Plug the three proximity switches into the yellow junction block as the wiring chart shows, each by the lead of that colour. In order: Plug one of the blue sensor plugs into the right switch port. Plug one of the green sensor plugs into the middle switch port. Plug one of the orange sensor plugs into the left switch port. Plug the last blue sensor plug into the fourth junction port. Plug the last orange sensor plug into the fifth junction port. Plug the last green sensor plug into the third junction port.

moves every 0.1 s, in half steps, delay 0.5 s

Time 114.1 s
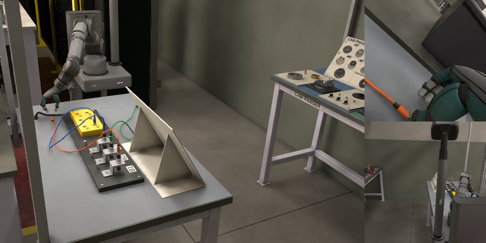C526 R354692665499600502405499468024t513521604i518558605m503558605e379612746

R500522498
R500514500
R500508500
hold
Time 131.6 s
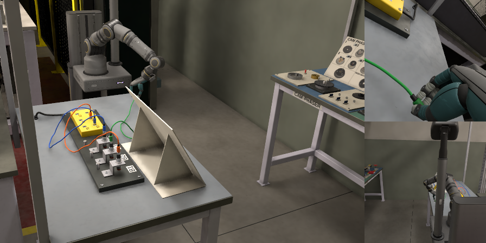C526 R449692717500600496400500509007t514529604i518550605m504548606e415615756

R407488422438480499500
R410486419436482500500
R414484419436484500500
R414484419436486500500
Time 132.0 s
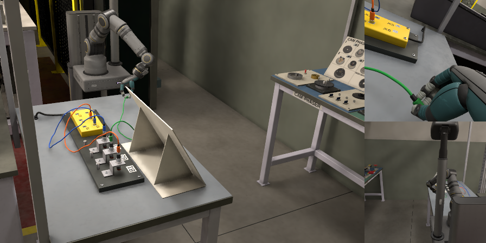C526 R437689708503594467400501495007t514529604i518550605m504548606e408603762

R412484419436488498500
R410484419436488498500
R405484423436484498500
R400486428438480499500
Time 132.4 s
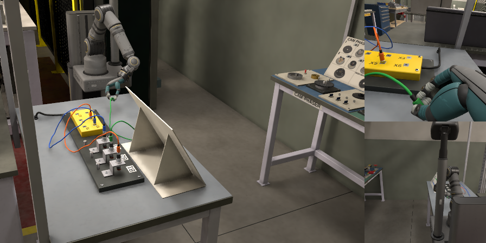C526 R421687693510576435402498482007t514529604i518550605m504548606e403597767

R407492439444478498500
R417498449452478496500
R436506461462480496500
R452512470470484496500
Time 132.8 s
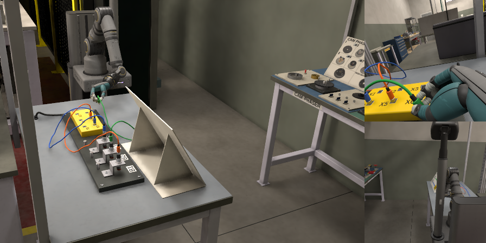C526 R406683678516546413403491477007t514529604i518550605m504548606e403599764

R472516477483490498500
R486516483
R495510489
R497504495
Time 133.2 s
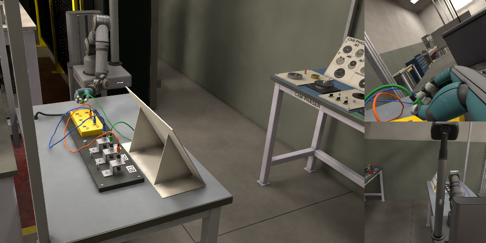C526 R390681666529517406406484469007t514529604i518550605m504548606e401608754

hold
hold
hold
R499508494
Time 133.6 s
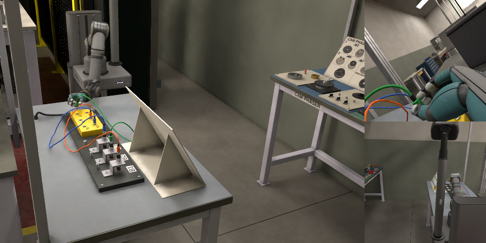C526 R386684662535507406408482465007t514529604i518550605m504548606e399615747

R500514490
R500518490
R499514494
R500510498
R500508498
